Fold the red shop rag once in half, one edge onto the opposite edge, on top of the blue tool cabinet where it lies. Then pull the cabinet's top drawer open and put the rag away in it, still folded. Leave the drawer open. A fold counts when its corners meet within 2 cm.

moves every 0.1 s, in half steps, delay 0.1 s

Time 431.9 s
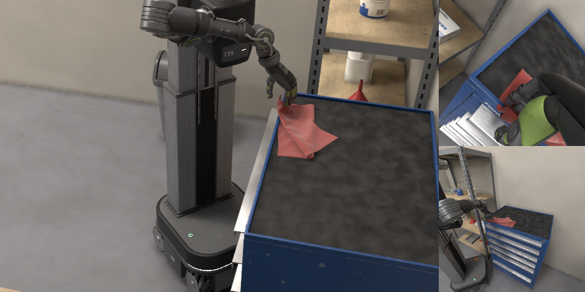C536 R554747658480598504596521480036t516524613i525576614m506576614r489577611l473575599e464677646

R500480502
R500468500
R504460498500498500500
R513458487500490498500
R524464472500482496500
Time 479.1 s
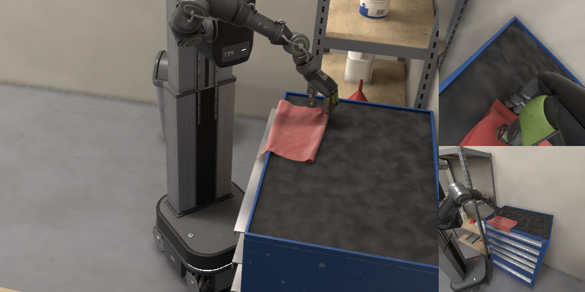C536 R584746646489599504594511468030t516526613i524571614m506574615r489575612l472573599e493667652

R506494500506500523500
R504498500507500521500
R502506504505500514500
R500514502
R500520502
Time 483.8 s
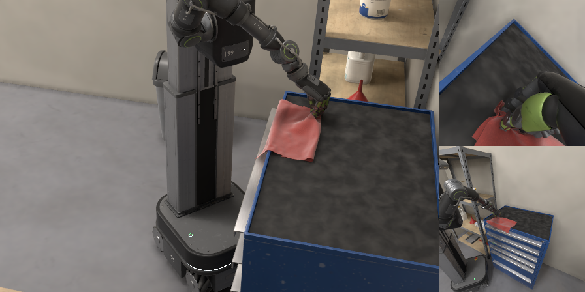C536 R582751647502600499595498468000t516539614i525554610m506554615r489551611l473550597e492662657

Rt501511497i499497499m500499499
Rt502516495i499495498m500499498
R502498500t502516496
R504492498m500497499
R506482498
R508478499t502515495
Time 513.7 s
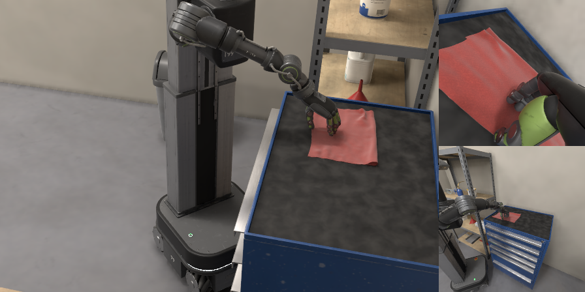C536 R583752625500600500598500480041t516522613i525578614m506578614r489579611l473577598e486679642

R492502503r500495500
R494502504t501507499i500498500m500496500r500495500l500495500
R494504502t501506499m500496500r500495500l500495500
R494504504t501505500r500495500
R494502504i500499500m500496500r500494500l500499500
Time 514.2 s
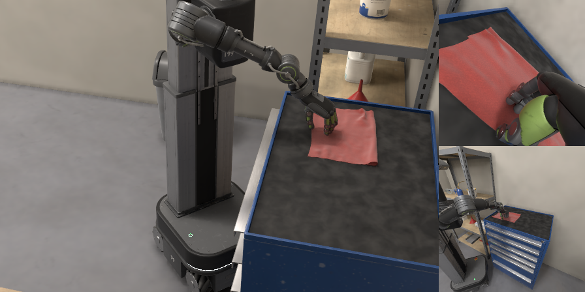C536 R581752625500600500598500480030t516528613i525576614m506572614r489571611l473568599e484679642

R494502504t500504500i500499500m500496500r500494500
R494502504t500505500r500494500
R494502504t500505500i500499500m500496500r500494500l500499500
R494502504i500499500m500496500r500494500
R492502503t501505500m500496500r500494500
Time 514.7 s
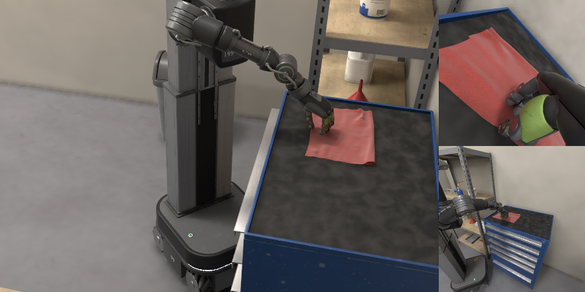C536 R579751625500600500598500480020t516535613i525575614m506567614r489563612l472567599e483678642

R492502503t500505500i500498500m500496500r500494500
R494502504t500505500m500496500r500494500l500498500e490506495
R496502504t500504500m500496500r500493499e492506495
R496502502t500504500i500498500m500496500r500494499l500498500
Rt500504500i500498500m500496500l500498500
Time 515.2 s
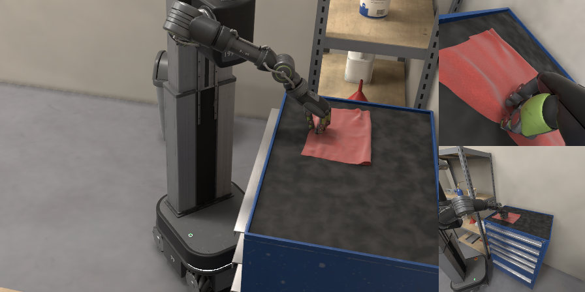C536 R578752626500600500598500480010t516541613i525573614m506562614r489554612l472565599e481679642

Ri500497500m500496501
Rt500506498i500496499m500496500
Ri500495499m500495500l500499500
Rm500494500l500499500
Rt500502500i500501501
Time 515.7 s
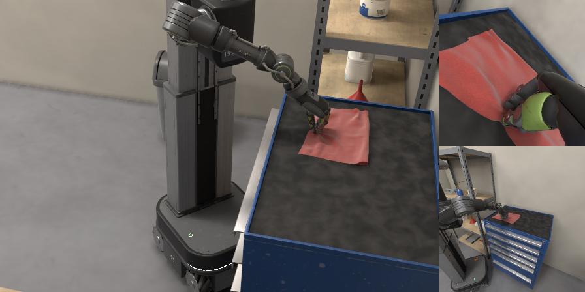C536 R578751626501600500598499480000t516546612i525567613m506557615r489551611l472563599e481679642

Rm500494500l500498500
Rm500496499l500497500
Rt500503499
Rt500503499i500499500l500496499
R500492502l500495499
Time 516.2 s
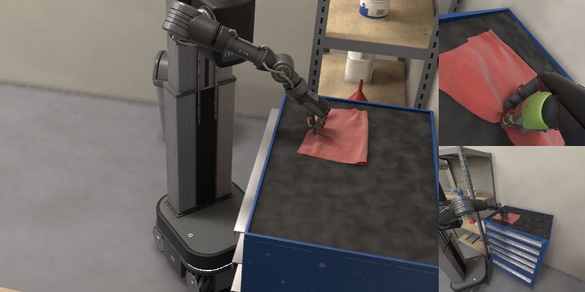C536 R578751626501600500598499480000t516545613i525569613m506551615r489551611l472560599e481679642

R498476504i500498500
R498464504i500497499l500499500
R496460504i500496499l500498500
R488466505t499498500l500498500
R480470505i500501500l500497499
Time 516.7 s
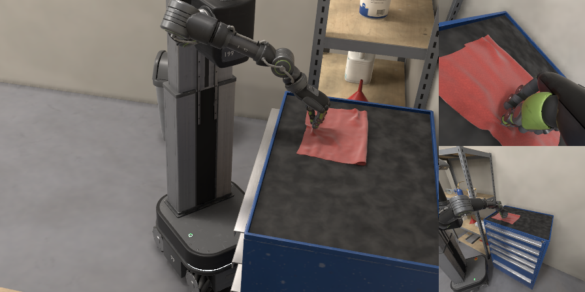C536 R577745626500600500598500480000t517545613i525564613m506550615r489551611l472556599e478677643

R473482508i500502501m500502500r500501500l500499500
R473490508t499499500m500505500r500504500l500503501
R481498507
Ri500497499
Ri500496499
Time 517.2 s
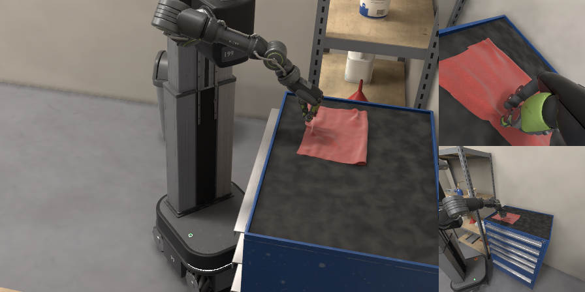C536 R571742627500600500598500480000t517543613i525566613m506552614r489554611l472556599e473676644

hold
Ri500501500
Ri500501501
hold
R500498504
Ri500499500
Ri500498500
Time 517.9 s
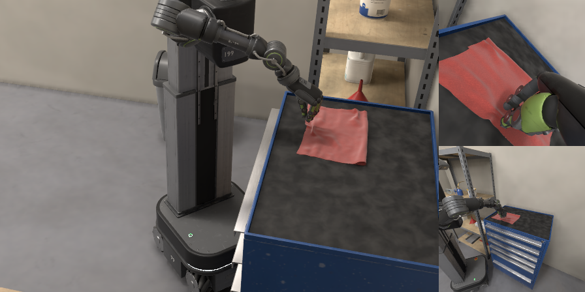C536 R571742627500600500598500480001t517543613i525564613m506554615r489555611l472556599e473676644

Ri500497500
R502498502i500496499
Ri500495499
R506498500t500494500i500503501m500508500r500508500l500507501
R516498499t500489500i500511502m500514500r500512501l500511501
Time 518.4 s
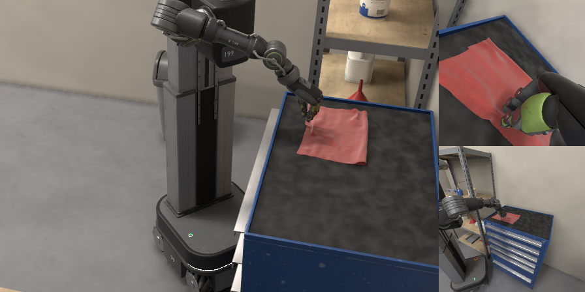C536 R572742627500600500598500480000t517542613i525558612m506555614r489556611l472557599e473676644

R524500496t499483501i500516502m500519500r500519500l500515501
R530500496t499481500i500518501m500521500r500520500l500519499
R530500494500502500500t499484500i500514500r500515500
R530498496m500509500r500510500
R528498496t500495500i500507500m500504500l500506499
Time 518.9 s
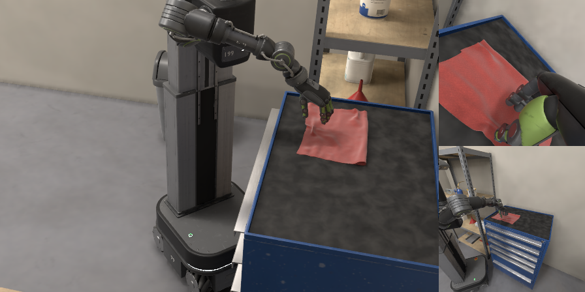C536 R578742625500600500598500480041t516521614i525576614m506580614r489579611l472578598e480676643

R528498496
R528500494
R528498494
R528498494500502500500l500501500
R530498496
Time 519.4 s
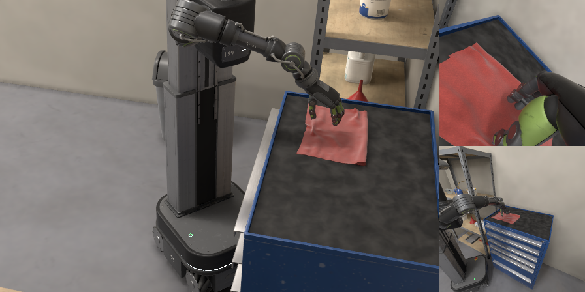C536 R585742623500600500598500479047t516518614i525581614m506581614r489581611l472582598e486678643

R530500496
R528502496
R528500496
R530502494
R532502494
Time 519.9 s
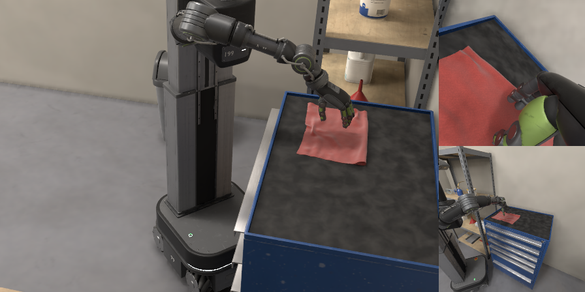C536 R592742622500600501598500479047t516518614i525581614m506581614r489581611l472582597e493680643

R534504494
R534504494
R534504496
R532506494
R530508494
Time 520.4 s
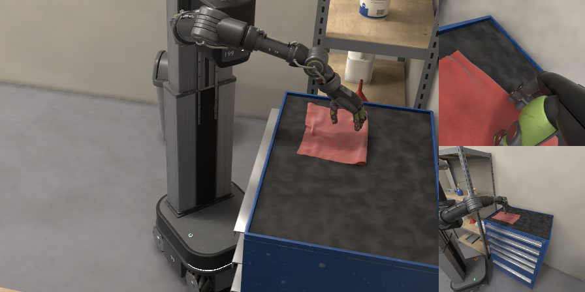C536 R600744620500600501598501479047t516518614i525581614m506581614r489581611l472582597e502683643

R526512496
R518518499
R510524501e508518497
R504526500e500516496
R502524500e502514496
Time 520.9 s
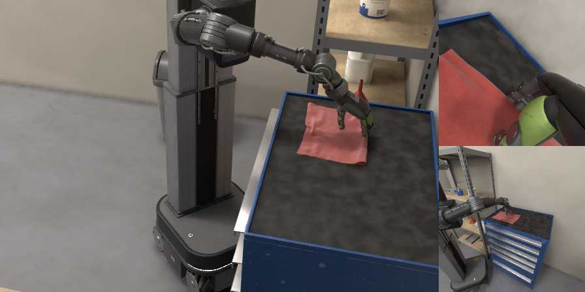C536 R604749619500600501598500479047t516518614i525581614m506581614r489581611l472582597e506688643

R504520500e506512498
R514514501
R528506498
R542504495
R551504491t501501500
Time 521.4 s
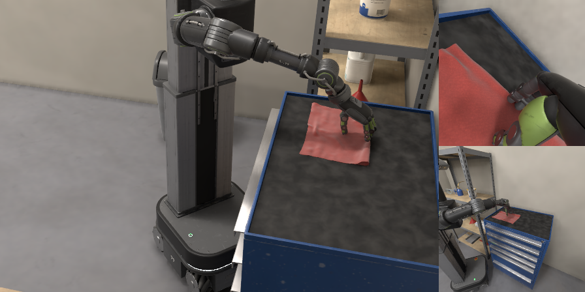C536 R609751618500600500598500479047t516518614i525581614m506581614r489581611l472582597e511692644

R551500493t501501499
R540490497t501502499
R522476500m501501500
R500458502
R473456508t500499501
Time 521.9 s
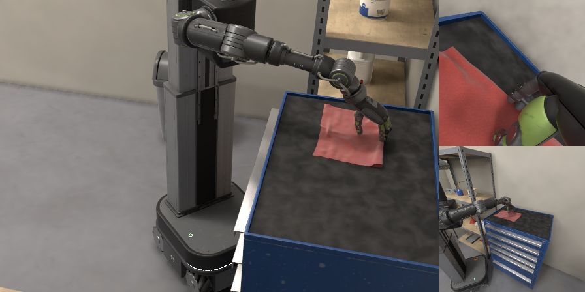C536 R617748616500600501598501479045t517520613i525581614m507581614r489581611l472582597e520696649

R443468514
R418486520m499500500
R406492524
R412496524e409456482
R428496521e429472489
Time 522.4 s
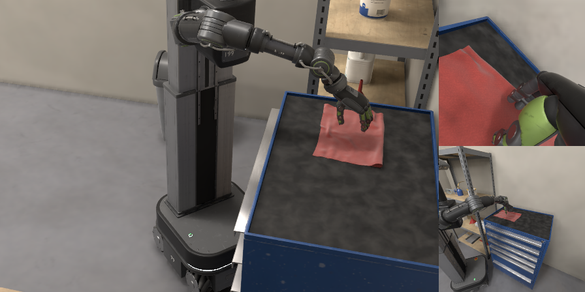C536 R599743621501600500598499479047t516519614i525581614m506582614r489581611l472582597e500682643

R453498515
R477500508
hold
hold
hold
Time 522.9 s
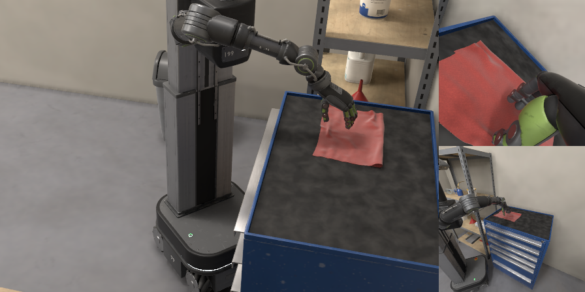C536 R593743622500600500598500479047t516519614i525581614m506582614r489581611l472582597e494680642

R494512504498502498500
R488524503
R488530503498504498500
R494526504500502498500
R498526504
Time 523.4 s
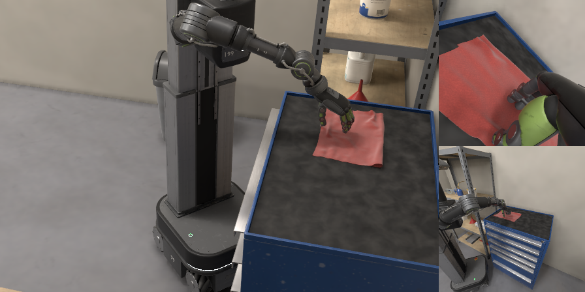C536 R591748622502600499597498477047t516519614i525581614m506582614r489581611l472582597e493680642

R500524502
R500516502
hold
Rt500501499
hold
hold
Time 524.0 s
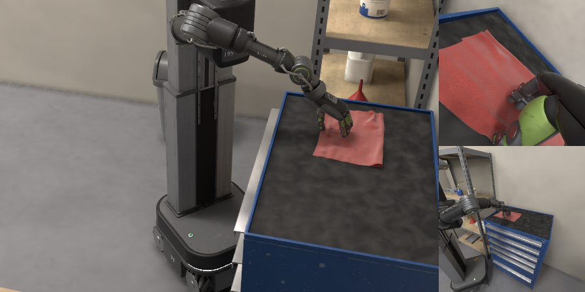C536 R591751623502600500597498477046t516519613i525581614m506582614r489581611l472582597e493681642

R498502502t500505500i500495500m500495500r500495500l500495501
R496502502500500498500t500504500
R494502502m500495500r500495500
R494502504t500504500i500498500m500495500r500495500
R494502504498500498500m500495500r500495500l500499500
R494502504t500503500m500495500r500495500
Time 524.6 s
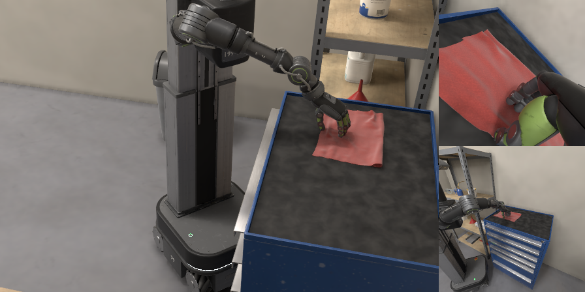C536 R590751623502600500597498477036t516524613i525576614m506575614r489575611l472577598e492680642

R494502504498500498500t500503500i500499500m500495500r500495500
R494502504500500498500t500503500i500498500m500495500r500495500
R494502504500500498500t500502501m500495500r500495500l500501500
R494502504500500498500t500502501m500495500r500495500
R494502504t500502501i500498500m500495500r500495500l500505499
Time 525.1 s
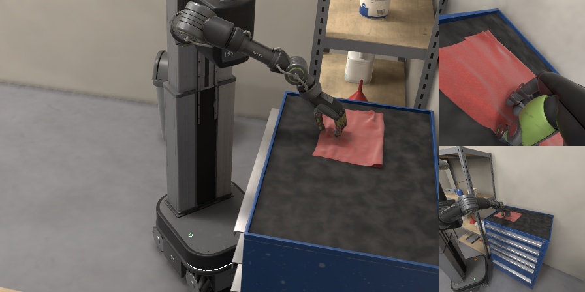C536 R588751623504600499597495477026t516529613i525574614m506568614r489568611l472577598e490679642

R492504503500500498500t500503500i500498500m500495500r500495500
R492504503t500504500i500498500m500495500r500495500
R492504503498500498500t500503500i500496500m500494500r500495500l500503499
R494502504t500502501i500496500m500494500r500494500l500504499
R494502502t500502501i500495500m500494500r500494500
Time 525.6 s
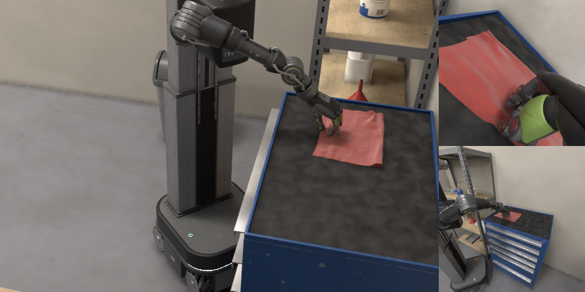C536 R587751624506600498597494477014t516536613i525571614m506560615r489561612l472582597e488678643

R496502502500500498500t500502501i500495500m500494500r500494500l500504499
Rt500503500i500495499m500494499r500494500
Rt500504500m500494499r500494499
Rt500504500i500495499
Rt500504500i501495499
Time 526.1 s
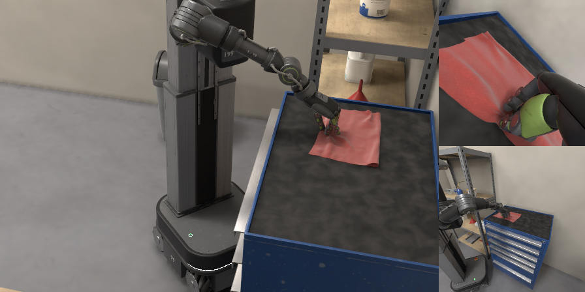C536 R586751624507600498597493477000t517540613i524561612m506552614r489552611l471587596e487678643

Rt500504500i501496499
Ri501496499
Rt500505499i500496499
Rt500506498i500496499
hold
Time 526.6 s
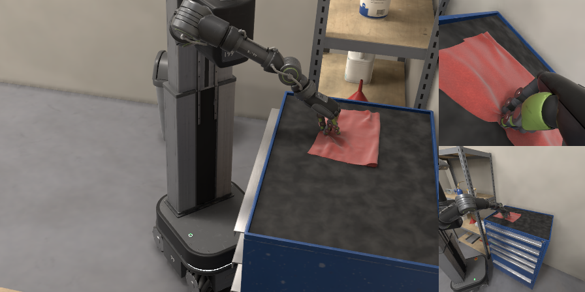C536 R586751624507600498597493477000t516543614i525555611m506552615r489550611l471587596e487678643

Rt500503499i500499499
Rt501507498i499498499m500498499
Rt501511496i499496498m500497498
R500494502t502513495i499495498m500496498l500499500
R500486502
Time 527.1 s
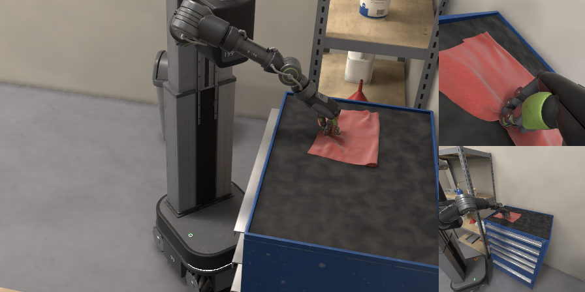C536 R586751624507600498597493477000t516546612i525553610m506552614r489550611l472586596e487678643

R502480502l500501500
R502478502l500504499
R502478502i498495498
R500482502l500501500
R500488502
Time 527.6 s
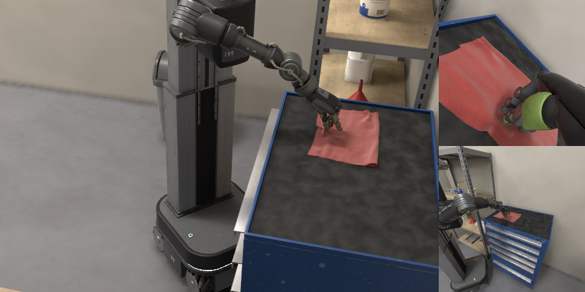C536 R586747624507600498597493477000t517547612i526554610m507552615r489550611l471589595e486677643

Rt501509497i498496499m499499498r500504501
Rt501510496
Rt501510497
Rt500503500i500498500m501500500r500503500
Rt500497501i501503501m500504501r500505500
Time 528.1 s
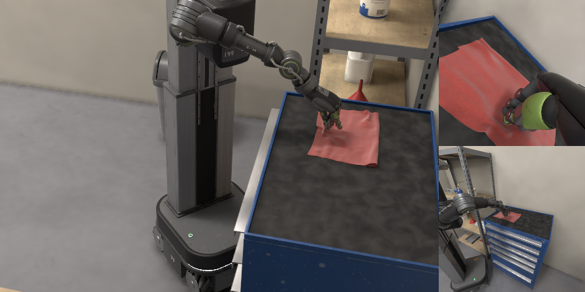C536 R586746624507600498597493477000t516547612i525555611m506554614r489554612l471588595e486677643

Rt500486502i502515503m500517503r500514501l500497501
Rt500475501i502520503m500526502r500523501l501495502
Rt500475500i501524502m500521500r500524500l501495502
Rt500480499i499517501r500515499
Rt500490499m500507498r500508499
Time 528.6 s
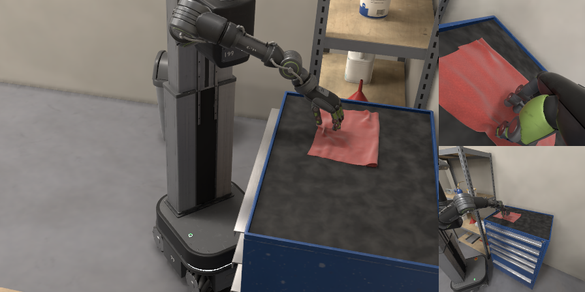C536 R586746624507600498597493477039t516523614i526577614m506577615r489579612l472583597e486677643

Ri499505500
hold
hold
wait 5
R502498502500500502500
R504498502502500504500
